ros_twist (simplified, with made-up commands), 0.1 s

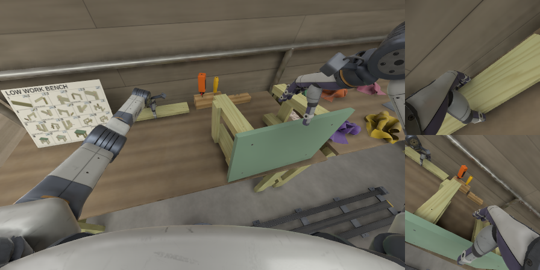R 451 -284 347, -6 2 -100, 98 20 -5, 96, tips 15 -12 123, 21 104 125, 4 106 125, -13 107 122, -28 105 102. L 787 308 28, 0 0 -100, -97 -24 0, 82, tips 17 -1 125, 21 -99 125, 3 -99 125, -13 -98 121, -28 -94 108. Base. Head 0 52. Camera 126 0 630, 62 0 -79, 0 -100 0

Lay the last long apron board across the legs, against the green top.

right_twist: {linear: {x: 0.062, y: 0.062, z: -0.002}, angular: {x: 0.18, y: 0.48, z: -0.59}}
right_gripper: {position: 0.096}
right_thumb: {thumb_x: 0.000, thumb_y: 0.000, thumb_z: 0.000}
right_index: {index_x: 0.000, index_y: 0.000, index_z: 0.000}
right_middle: {middle_x: 0.000, middle_y: 0.000, middle_z: 0.000}
right_ring: {ring_x: 0.000, ring_y: 0.000, ring_z: 0.000}
right_little: {little_x: 0.000, little_y: 0.000, little_z: 0.000}
left_twist: {linear: {x: 0.009, y: -0.009, z: 0.196}, angular: {x: 0.00, y: 0.00, z: 0.00}}
left_gripper: {position: 0.068}
left_thumb: {thumb_x: 0.000, thumb_y: 0.000, thumb_z: 0.000}
left_index: {index_x: 0.000, index_y: 0.000, index_z: 0.000}
left_middle: {middle_x: 0.000, middle_y: 0.000, middle_z: 0.000}
left_ring: {ring_x: 0.000, ring_y: 0.000, ring_z: 0.000}
left_little: {little_x: 0.000, little_y: 0.000, little_z: 0.000}
cmd_vel: {linear: {x: 0.000, y: 0.000}, angular: {z: 0.00}}
head: {pan: 0.00, tilt: 0.00}
